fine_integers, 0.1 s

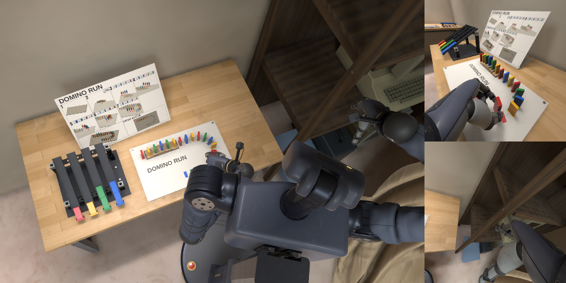R 350 -176 586, 0 0 -100, 100 0 0, 96, tips 15 -12 123, 21 106 124, 4 106 125, -13 107 122, -28 104 102. L 368 211 57, 61 13 -78, 24 -97 2, 10, tips 14 -30 124, 15 -64 125, 6 -45 62, -10 -42 56, -22 -42 51. Base. Camera -185 245 1470, 39 -1 -92, 19 -98 9
35024,-17632,58599,22217,22212,1,9600,1495,-1206,12306,2111,10566,12424,395,10634,12532,-1255,10670,12162,-2816,10437,10222,36772,21059,5685,-28862,-3560,-10183,996,1407,-2993,12392,1502,-6448,12518,628,-4530,6227,-1044,-4233,5571,-2208,-4164,5083,0,0,0

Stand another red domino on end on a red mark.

34991,-17543,58613,22216,22215,-2,9600,1492,-1200,12307,2112,10562,12425,393,10631,12533,-1256,10666,12164,-2816,10434,10224,37987,20360,4766,-28462,-2964,-11366,0,1509,-4081,12099,1652,-5361,12228,625,-4452,6285,-1067,-4257,5556,-2164,-4164,5069,2,11,1
